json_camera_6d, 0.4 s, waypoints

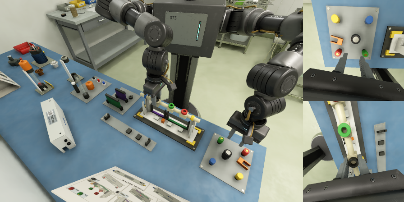R 21 -3 653, 4 68 73, -56 62 -55, 26. L 335 153 571, 4 68 73, -70 -50 51, 36. Base. Camera 623, -4 -68 -73
{"right": {"position": [0.021, -0.003, 0.653], "rotation": [0.826, 0.391, -0.406, -0.562, 0.620, -0.547], "gripper": 0.026}, "left": {"position": [0.335, 0.153, 0.571], "rotation": [-0.714, 0.532, -0.456, -0.699, -0.503, 0.508], "gripper": 0.036}, "base": [0.000, 0.000, 0.000]}

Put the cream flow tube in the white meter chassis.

{"right": {"position": [0.023, 0.020, 0.675], "rotation": [0.826, 0.389, -0.409, -0.563, 0.621, -0.546], "gripper": 0.016}, "left": {"position": [0.342, 0.163, 0.562], "rotation": [-0.941, 0.273, -0.203, -0.337, -0.681, 0.650], "gripper": 0.032}, "base": [0.000, 0.000, 0.000]}
